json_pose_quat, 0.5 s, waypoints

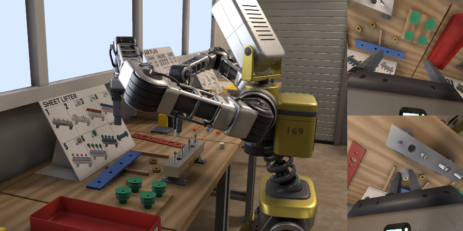R 345 -151 139, 1 0 -100, -58 82 -1, 21. L 430 150 249, 0 0 -100, 0 100 0, 110. Base. Camera -4 1193 526, 25 -94 -24, -96 -27 2
{"right": {"position": [0.345, -0.151, 0.139], "rotation": [0.003, -0.303, 0.953, -0.003], "gripper": 0.021}, "left": {"position": [0.430, 0.150, 0.249], "rotation": [0.000, 0.000, 1.000, 0.000], "gripper": 0.110}, "base": [0.000, 0.000, 0.000]}

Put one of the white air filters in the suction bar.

{"right": {"position": [0.304, -0.023, 0.155], "rotation": [0.001, -0.448, 0.894, 0.003], "gripper": 0.014}, "left": {"position": [0.430, 0.150, 0.248]}}
